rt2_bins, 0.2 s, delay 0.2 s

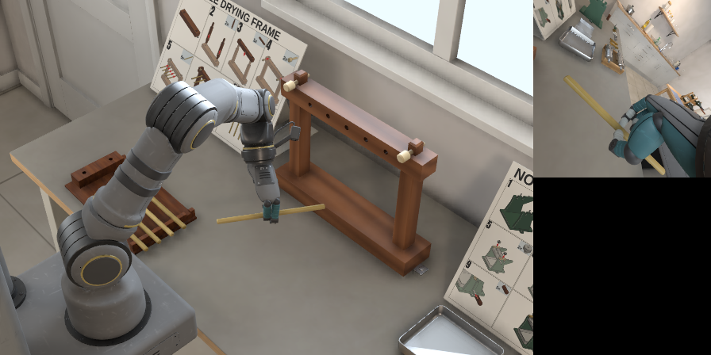R 417 -24 136, 0 1 -100, -56 -83 0, 1, tips 15 28 90, 16 46 91, 5 37 55. Base. Camera -356 -891 1280, 49 56 -67, 74 -67 -2

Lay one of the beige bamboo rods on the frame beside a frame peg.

0 133 112 143 129 128 147 255 128 128 128 128 128 128 128 128 128 128 128 128
